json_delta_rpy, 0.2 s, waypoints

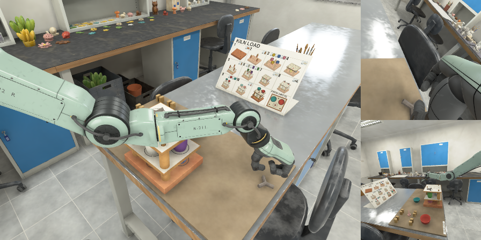R 751 -417 69, 0 0 -100, 72 -70 0, 12, tips 22 34 129, 23 78 131, 7 52 90, -13 48 80. Base. Camera 214 -606 645, 52 61 -60, 77 -64 0

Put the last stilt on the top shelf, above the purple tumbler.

{"arm": {"position": {"x": 0.1, "y": -0.2, "z": -17.5}, "thumb": {"thumb_x": 0.0, "thumb_y": -0.2, "thumb_z": -0.4}, "index": {"index_x": -0.1, "index_y": -0.4, "index_z": -0.1}, "middle": {"middle_x": -0.1, "middle_y": 0.1, "middle_z": 0.2}, "ring": {"ring_x": 0.0, "ring_y": -0.2, "ring_z": -0.6}}, "base": {"forward": 0.1, "left": 0.0, "turn_left": 0.0}}
